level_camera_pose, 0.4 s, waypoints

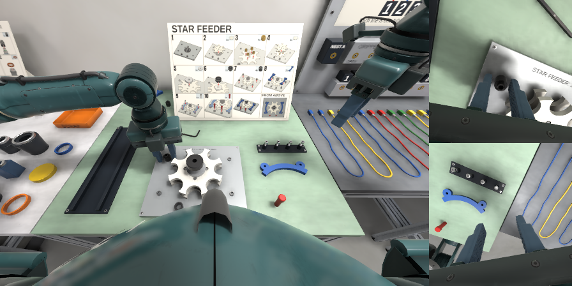R 289 211 265, -1 100 1, 82 0 58, 49. L -134 345 253, 1 100 0, 99 -1 16, 28. Base. Head 0 49. Camera 372, 0 75 66, 100 0 0
R572553316499600501582500558049 L466586313501600500599499516028 B500500500 E500500

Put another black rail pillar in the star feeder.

L465576316500600501598500517033 E499500
